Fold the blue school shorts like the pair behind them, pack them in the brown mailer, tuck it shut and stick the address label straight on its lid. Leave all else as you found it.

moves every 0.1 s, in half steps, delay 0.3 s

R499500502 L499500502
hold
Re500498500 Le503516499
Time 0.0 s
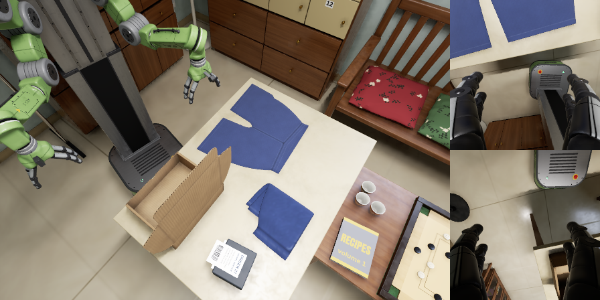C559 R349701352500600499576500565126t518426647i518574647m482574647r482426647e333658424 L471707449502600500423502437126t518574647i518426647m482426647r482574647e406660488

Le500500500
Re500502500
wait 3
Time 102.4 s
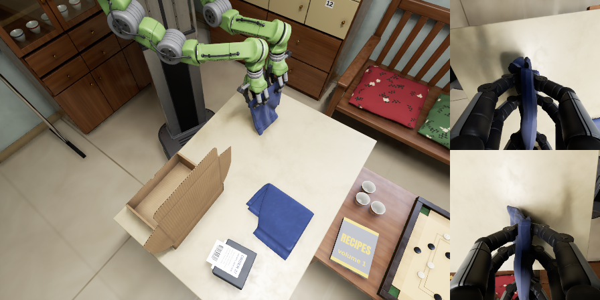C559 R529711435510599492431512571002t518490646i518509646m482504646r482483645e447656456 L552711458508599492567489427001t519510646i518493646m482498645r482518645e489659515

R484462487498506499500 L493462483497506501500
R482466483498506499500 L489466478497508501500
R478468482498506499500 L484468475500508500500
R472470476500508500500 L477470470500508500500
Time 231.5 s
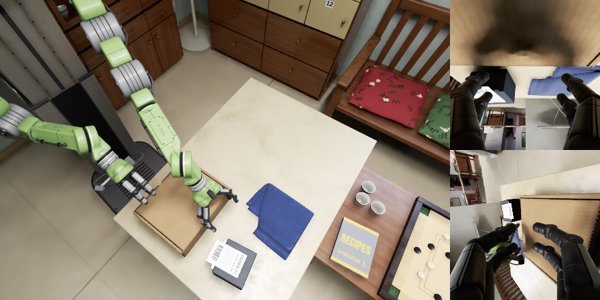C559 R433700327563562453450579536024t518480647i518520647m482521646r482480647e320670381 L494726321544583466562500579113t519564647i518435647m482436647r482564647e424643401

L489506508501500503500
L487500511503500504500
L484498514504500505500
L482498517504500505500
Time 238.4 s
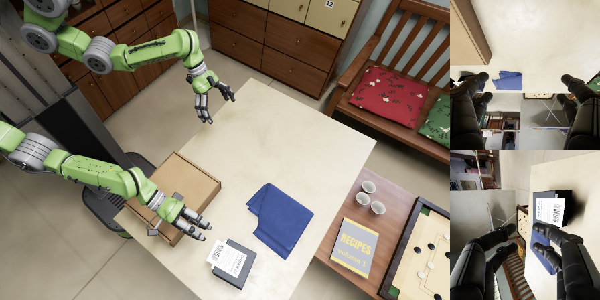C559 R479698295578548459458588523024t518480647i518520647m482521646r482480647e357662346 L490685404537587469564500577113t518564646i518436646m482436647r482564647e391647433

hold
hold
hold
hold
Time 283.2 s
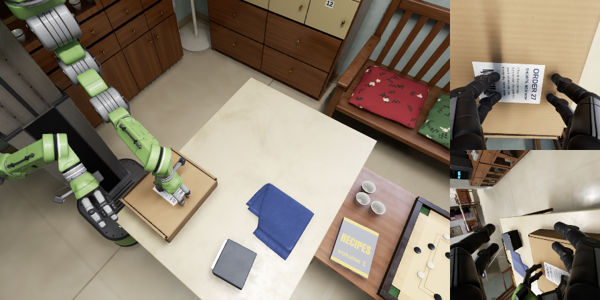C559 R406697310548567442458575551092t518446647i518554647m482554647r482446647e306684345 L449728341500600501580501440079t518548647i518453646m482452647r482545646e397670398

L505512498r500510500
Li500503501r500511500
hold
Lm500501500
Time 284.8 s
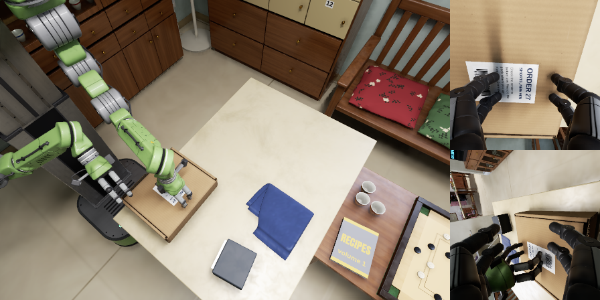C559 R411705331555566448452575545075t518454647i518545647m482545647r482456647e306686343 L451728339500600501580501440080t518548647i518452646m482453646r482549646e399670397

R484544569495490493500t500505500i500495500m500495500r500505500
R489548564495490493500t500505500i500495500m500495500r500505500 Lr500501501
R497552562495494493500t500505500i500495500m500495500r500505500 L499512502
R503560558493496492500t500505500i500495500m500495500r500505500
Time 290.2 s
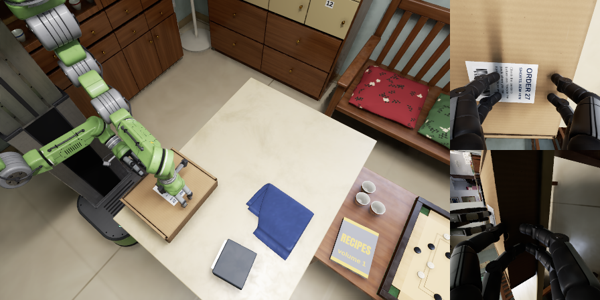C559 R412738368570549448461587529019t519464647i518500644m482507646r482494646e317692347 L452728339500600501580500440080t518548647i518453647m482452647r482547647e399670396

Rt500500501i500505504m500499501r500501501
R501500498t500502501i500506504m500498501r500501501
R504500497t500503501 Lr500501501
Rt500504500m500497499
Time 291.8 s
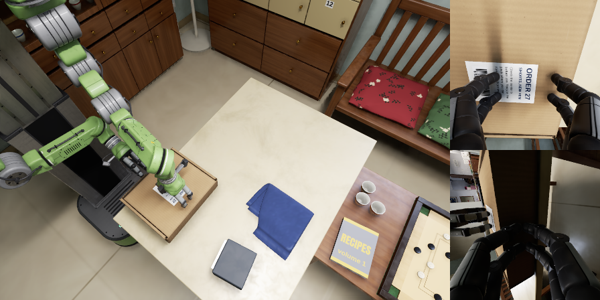C559 R412738368569550448460587530000t519489647i518504647m482507648r482493648e316692347 L452728339500600501580500440080t518548647i518453646m482452647r482547647e399670396

R505504496t500511494i500483491m500481490r500519490 Lr500503500
R508504493t500519489i500472482m500471482r500529482 Li500499501
R508504493t500522487i500469479m500467479r500533479
R508504493
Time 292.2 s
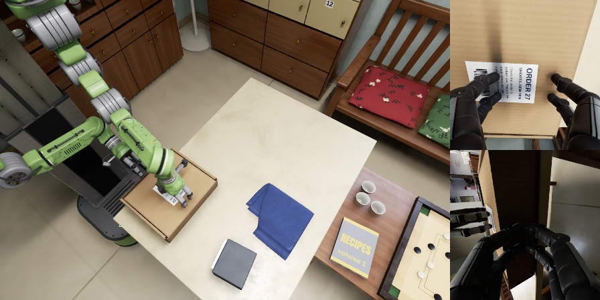C559 R412738368569550448460587530000t519492647i518505647m482506647r482494647e316692347 L452728339500600501580500440080t518548647i518453646m482452647r482547647e399670396

R508504493r500532479
R507502495 Lr500504501
R507500495
R507500495
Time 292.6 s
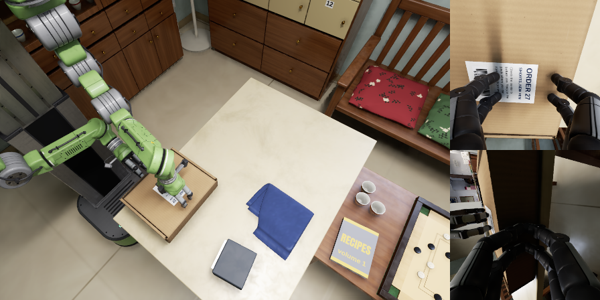C559 R414739366569550448460587530000t519494646i518504646m482505646r482495646e317692347 L452728339500600501580501440080t518548647i518453647m482453647r482547646e399670396

R507500495 Lr500504500
R508500493 Lm500499500r500504500
R511500492
R511500492
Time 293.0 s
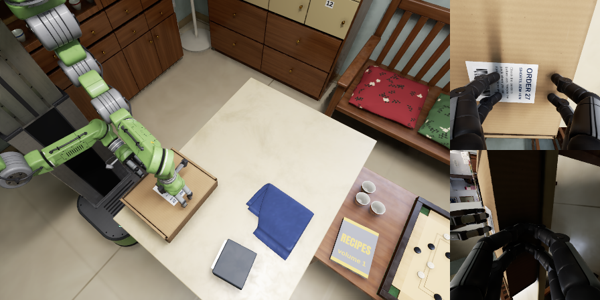C559 R415739365569550448460587530000t519494645i518504646m482505646r482495646e317692347 L451728339500600501580500440079t518548647i518453647m482453647r482548647e399670396

R511500492 L496510503i500497500r500499500
R511500492 L495506504r500497500
R511498492 L496504503r500496500
R509498491 L497500501r500495500
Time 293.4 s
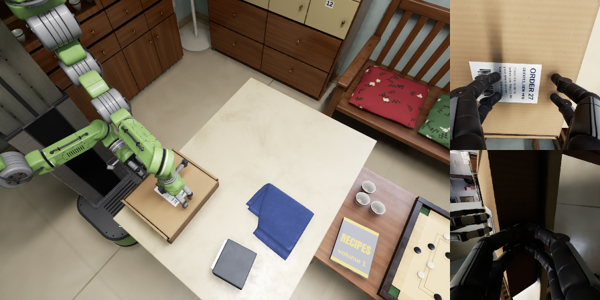C559 R417739364569550448460587530000t519495645i518504646m482505646r482496646e317692347 L452728339500600501580501440079t518548647i518454647m482452647r482552647e399670396

R508498493 L497496501
R505500496 L497492501r500496500
R503500499 L497488501i500501500
R501500498 L497486501r500500501
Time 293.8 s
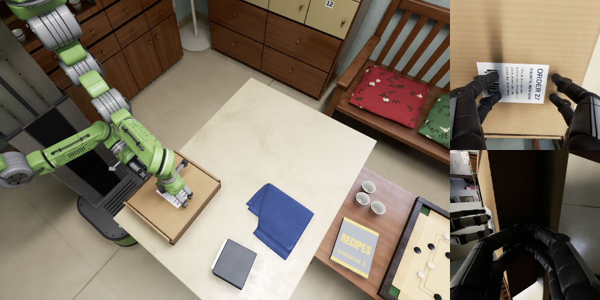C559 R419739363569550448460587530000t519494645i518504646m482505646r482495646e317692348 L452728339500600501580501440081t518548647i518451647m482452647r482549646e399670397

L497488501r500501500
Li500501500
hold
hold
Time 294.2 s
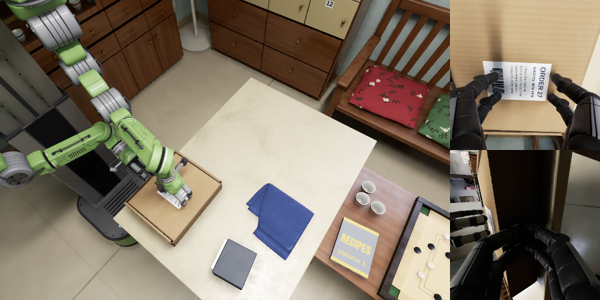C559 R420739362569550448460587530000t519494645i518504646m482505646r482495646e318692348 L451726339500600501580501440081t518548647i518452647m482452647r482547647e398669397

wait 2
L502498496502500501500t500502500i500498500m500497500r500503500
L506496494t500508500i500492500m500492500r500508500
L513492489503500504500t500513500i500487500m500487500r500514500
L515492488505500507500t500515500i500483500m500484500r500517500
L519490485505500507500t500511500m500488500
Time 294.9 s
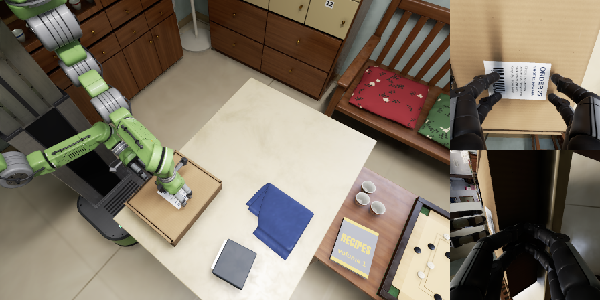C559 R420739362569550448460587530000t519494645i518504646m482505646r482495646e318692348 L452726339499600501580501440081t518548647i518452647m482452647r482548646e399669396

L517492484505500507500
L517494484505500507500
L519496485505500507500
L519496485505500507500
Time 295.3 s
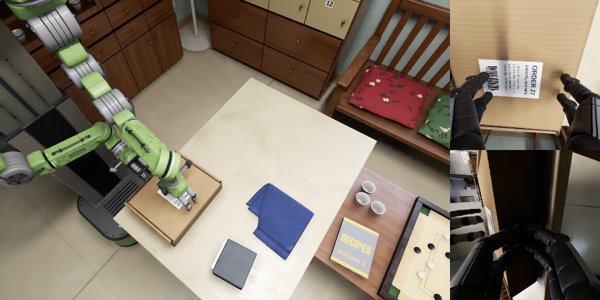C559 R420739362569550448460587530000t519494645i518504646m482505646r482495646e318692348 L455724337495600505580507440115t518565647i518434647m482435647r482566647e404665391

L520496483507500508500
L520496483507500508500
L519496485505500507500
L512496490504500505500
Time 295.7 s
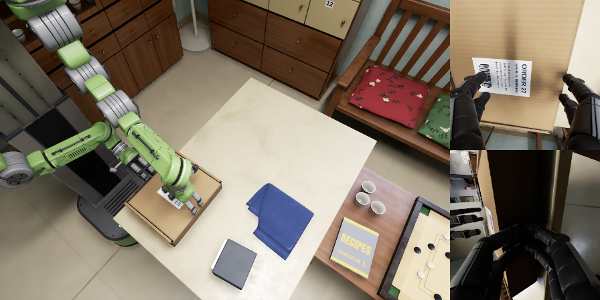C559 R420739362569550448460587530000t519494645i518504646m482505646r482495646e318692348 L459724333489599509579514441119t518567647i518433647m482433647r482567647e411660385

L507496495503500504500
R499498502
L500498500
hold
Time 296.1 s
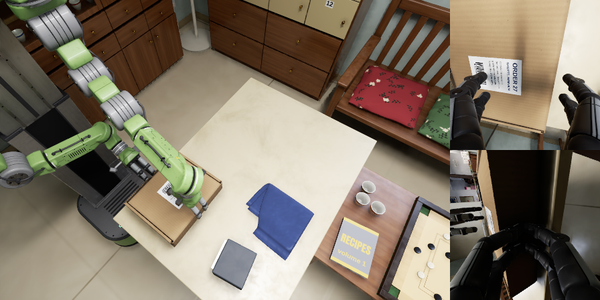C559 R420739362569550448460587530000t519494645i518504646m482505646r482495646e318692348 L463723331483598514578522442119t518567647i518433647m482433647r482567647e418653378

hold
hold
L497502501
L500508500
L500510500
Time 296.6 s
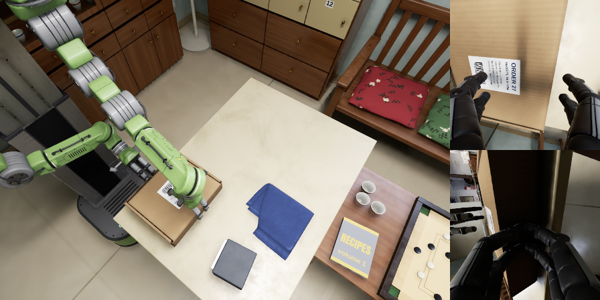C559 R420739362569550448460587530000t519494645i518504646m482505646r482495646e318692348 L463723330482597514578522442119t518567647i518433647m482433647r482567647e419652377

L497510501
L497510501
L497510501
L496510503
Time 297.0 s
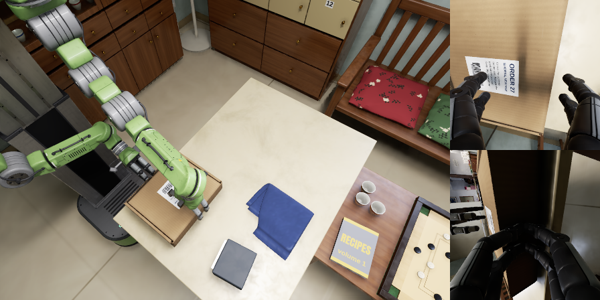C559 R420739362569550448460587530000t519494645i518504646m482505646r482495646e318692348 L464725330482597514578523442119t518567647i518433647m482433647r482567647e420653377

L495510504
L494508503
L494506503
L493504505
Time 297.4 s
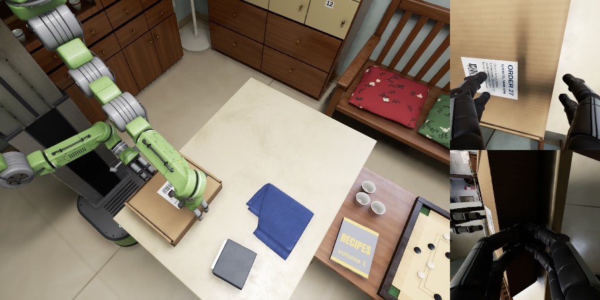C559 R420739362569550448460587530000t519494645i518504646m482505646r482495646e318692348 L463728330482597514578523442119t518567647i518433647m482433647r482567647e420654377

L493502505
L493500505
L493500505
L493500505
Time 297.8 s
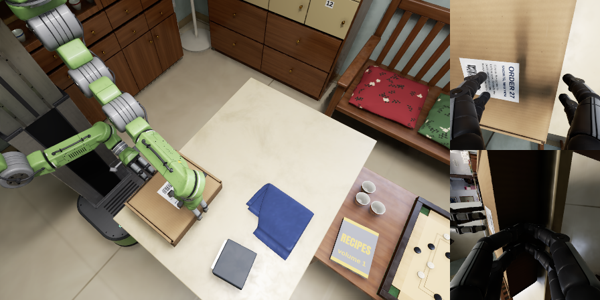C559 R420739362569550448460587530000t519494645i518504646m482505646r482495646e318692348 L462729331482597514578522442119t518567647i518433647m482433647r482567647e419655378

L494498503
L494498503
L494498503
L494498503
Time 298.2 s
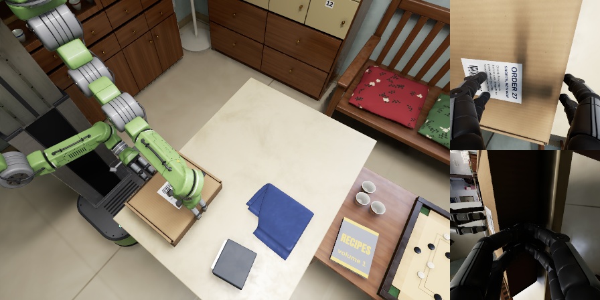C559 R420739362569550448460587530000t519494645i518504646m482505646r482495646e318692348 L461729332483597514578522442119t518567647i518433647m482433647r482567647e418656379

L494498503
L493498505t500499500
L493498505
L493498505t500497500r500497501
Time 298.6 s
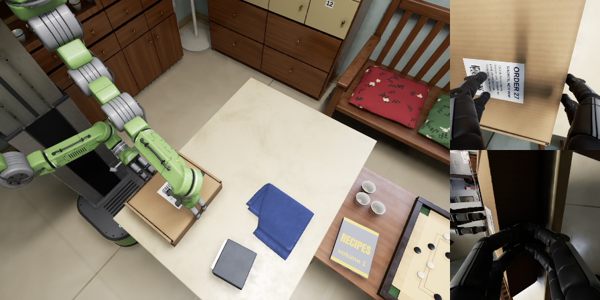C559 R420739362569550448460587530000t519494645i518504646m482505646r482495646e318692348 L461729332483597514578522442120t518569647i518433647m482433647r482568646e417657379

L494500503
L493500505t500495501r500496501
L491500504r500495501
L490500506t500494502
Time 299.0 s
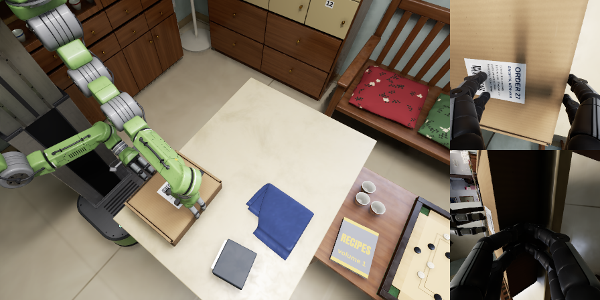C559 R420739362569550448460587530000t519494645i518504646m482505646r482496646e318692348 L460729333483598514578522442122t518570646i518433647m482433647r482570646e416657380

Lt500493502r500494502
L492500507r500493502
Lt500492502
Lr500492503
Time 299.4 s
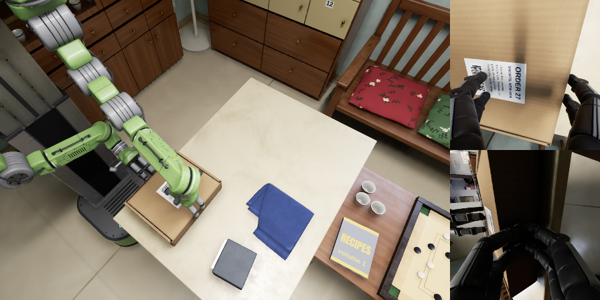C559 R419739362569550448460587530000t519494645i518504646m482505646r482496646e318692348 L459729333483598513578522442122t518570646i518433647m482433647r482570645e415658381

Lt500491502
hold
Lt500491502r500492502
Lr500492502
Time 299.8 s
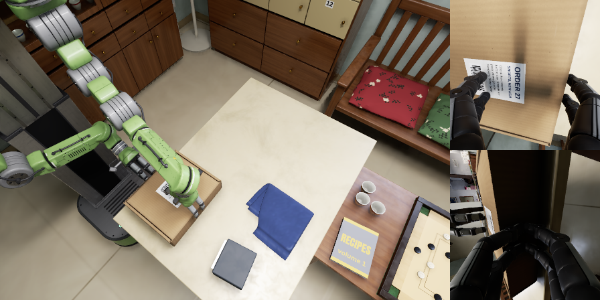C559 R419739362569550448460587530000t519494645i518504646m482505646r482496646e318692348 L459729333483598513578522442121t518570646i518433647m482433647r482569646e415658381

hold
R497500501 L497500501r500492502
R494498503 L501498498t500491502
R492496507 L505494496r500493501
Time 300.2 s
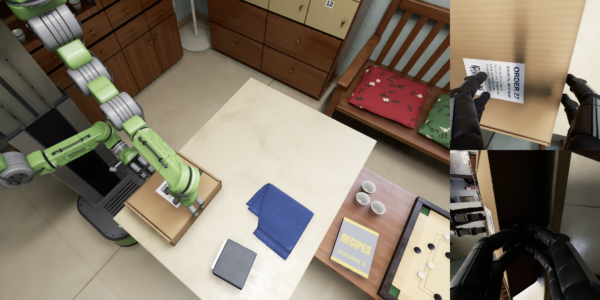C559 R419739362569550448460587530000t519495645i518504646m482505647r482496646e318692348 L459729333483598513578522442120t518568646i518433647m482433647r482568647e415658381

R489494508 L506486497t500495501
R486494509 L506480497t500499501r500501500
R486492509 L504478497t500503500r500506499
R487490507 L500478500t500506499
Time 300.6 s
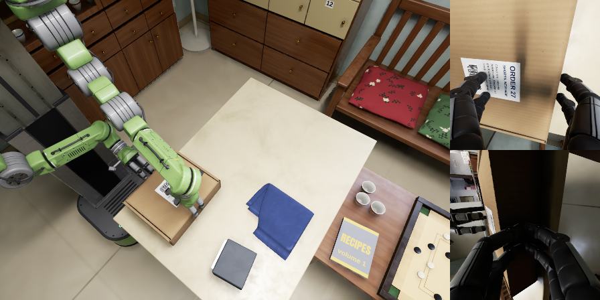C559 R418739363569550448460587530000t519494645i518504646m482505646r482496646e317692348 L460728333482597514578522442113t518561648i518433647m482433647r482561648e416657380

R486490504 L497478501t500506499r500504499
R486490501 L497480501t500504499
R487488500 L497478501t500502499
R489488499 L496478503
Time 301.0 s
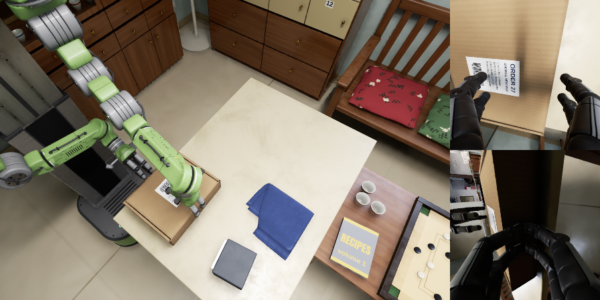C559 R416737365569550448460587530000t519494645i518504646m482505646r482496646e317692347 L461724332483598514578522442116t518565648i518433647m482433647r482566647e417655380

R489488499 L495478502
R492490498 L495484502
R495494497 L496488503
hold
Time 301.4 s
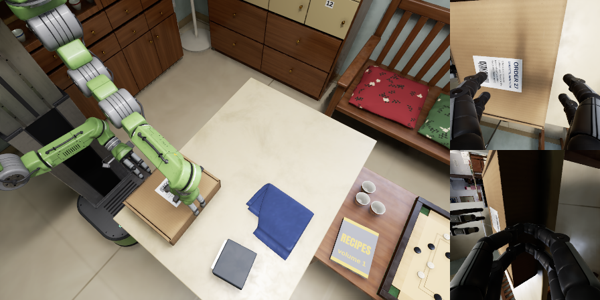C559 R414735365569550448460587530000t519494645i518504646m482505646r482496646e315692346 L461720332483598514578522442119t518567647i518433647m482433647r482567647e417653380

R497498501
hold
hold
hold
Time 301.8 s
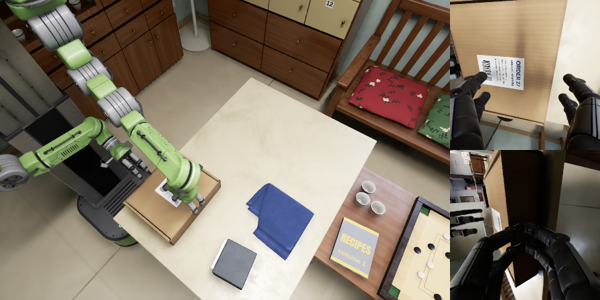C559 R413734364569550448460587530000t519494645i518504646m482505646r482496646e314692345 L460718333483597514578522442119t518568647i518433647m482433647r482567647e416652380

hold
hold
R497498501 L497498501
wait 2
R496490498t500520489 L502486510499500497500t500501500i500499500m500499500r500502500
R492480494502500501500t500510496i500480490m500479489r500520489 L507470522497500494500t500506500i500493500m500493500r500507500
R486468488504500505500t500475507i500520506m500518506r500481506 L511452535495500493500t500506500
R482462483504500505500t500443504i500560503m500559503r500441503 L514444546493500492500m500496500
R483456480504500505500t500441500i500570499m500567499r500433499 L517444554492500489500r500501500
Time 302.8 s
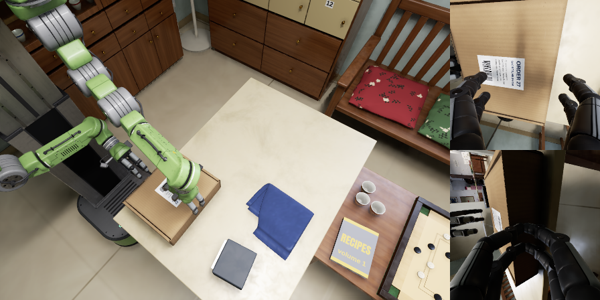C559 R412733364569550448460587530000t519494645i518504646m482505646r482496646e314692344 L461717333483598514578522442120t518568647i518432647m482432647r482567647e416652381

R484458475503500506500t500461495i500550494r500450494 L519450558492502489500
R488454471503502506500t500481495m500522494 L521456563492500489500
R493452467505506507500 L522458566493500487500
R498450461505508507500r500498499 L521462572491500486500
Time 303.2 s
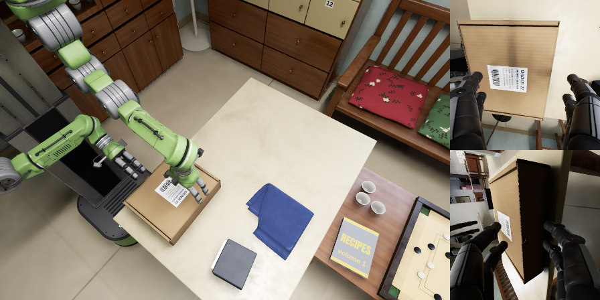C559 R409726361568554450457584532092t519444651i518552652m482552653r482448652e310690341 L464707342490599508579513441126t518574647i518425647m482426647r482574647e412652389

R502452454505508507500t499500500 L520464574491500486500
R505452448505508507500i500501500 L520472574491500486500
R505452444505508507500t500501500 L519476571491500486500
R501454442504510505500 L521486568491500486500
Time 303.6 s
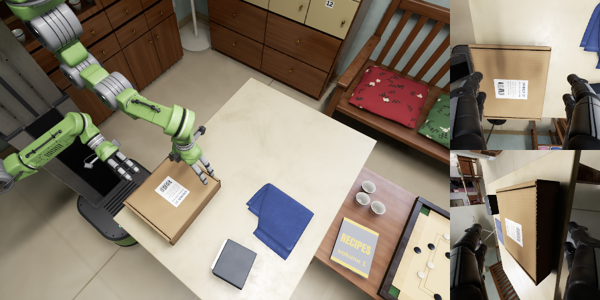C559 R408716354563560451453580537126t519425647i518573646m482573647r482426647e307688339 L469698355500600502580501440126t518574647i518426647m482426647r482574647e407653399

R500458441503510504500 L523492564492500489500
R499462438501510503500 L521498559494500490500
R499464434502512501500 L519500553496500491500
R498466431502512501500 L517500550496500491500
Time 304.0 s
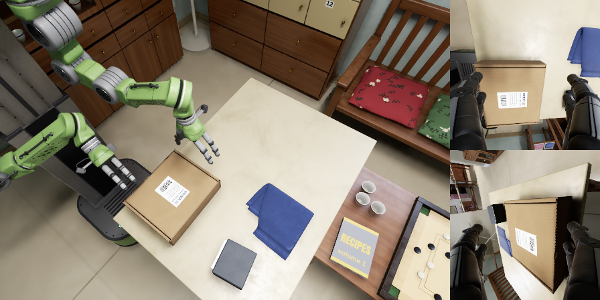C559 R409707342557565450451576543126t518426647i518574646m482574647r482426647e306686341 L474693370510599494579489440126t518574647i518426647m482426647r482574647e403657408

R496470426499512502500 L517500550495500493500
R495472425499512502500 L516500547495500493500
R495474427500512500500 L516500542495500493500
R495480441500510500500 L511500531497498494500
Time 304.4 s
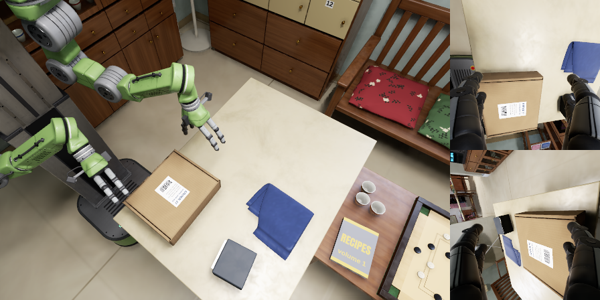C559 R409699328552567448453574548126t519426647i518574646m482574647r482426647e307685343 L479693381516598490578481441126t518574647i518426647m482426647r482574647e400661414

R496486460 L508500520e502512505
R497492480e502492501 L502498510499500497500
hold
L497498501
